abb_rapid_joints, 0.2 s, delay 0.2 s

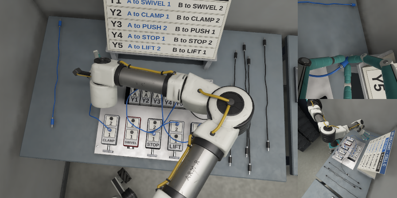R joints 90 80 -106 111 -141 55 -45, 579 -470 138, 64 -27 -72, 0 -94 34, 9, tips 0 -12 199, 7 4 197, -10 7 199. Torso joints 434. Base. Camera 148 -366 1083, 19 -15 -97, -64 -77 -1
MoveAbsJ [89.5,80.1,-105.7,111.3,-140.8,54.7,-44.9], vmax, fine, tool0;
g_MoveTo 8.7;
Set_thumb [0.0,-12.3,199.1];
Set_index [6.9,3.6,197.4];
Set_middle [-10.4,6.5,198.9];
Set_torso [433.5];
Set_base [0.0,0.0,0.0];

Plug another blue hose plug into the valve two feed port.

MoveAbsJ [90.6,92.9,-103.5,119.9,-137.3,54.9,-52.8], vmax, fine, tool0;
g_MoveTo 0.0;
Set_thumb [0.0,-9.3,198.3];
Set_index [6.8,3.3,197.3];
Set_middle [-7.0,2.3,198.0];
Set_base [-0.1,0.0,0.0];
